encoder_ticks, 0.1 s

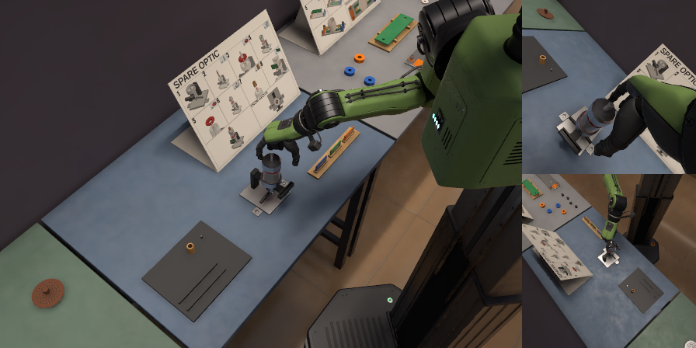R joints -24 27 126 -71 43, 352 -287 167, 0 0 -100, 91 -42 0, 50, tips 12 1 124, 21 92 126, 6 40 64, -10 38 59. Torso joints 941. Base. Camera 484 512 1157, -7 -60 -79, -99 11 0
1774,2351,3485,1241,2536,50,12,1,124,21,92,126,6,40,64,-10,38,59,941,0,0,2048

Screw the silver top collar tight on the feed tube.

1696,2404,3519,1281,2590,49,12,1,125,21,92,126,5,41,63,-10,39,58,941,0,0,2048
